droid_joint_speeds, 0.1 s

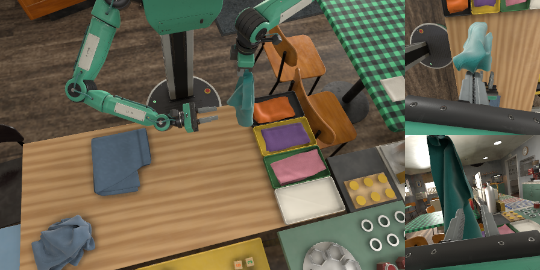R joints 45 38 -68 101 -6 28 -116, 557 19 336, 14 97 21, 99 -15 0, 29. L joints 128 32 -108 106 -59 85 142, 513 111 518, 0 1 -100, 96 -28 0, 2. Torso joints 780. Base. Camera 1044 -190 1293, -39 13 -91, 25 97 3

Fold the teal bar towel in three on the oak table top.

[-0.02, -0.19, 0.03, -0.08, -0.07, -0.15, -0.05, 0.72, 0.00, 0.00, 0.00, 0.01, 0.00, 0.00, 0.01, 0.97, 0.001, 0.000, 0.000, 0.00]
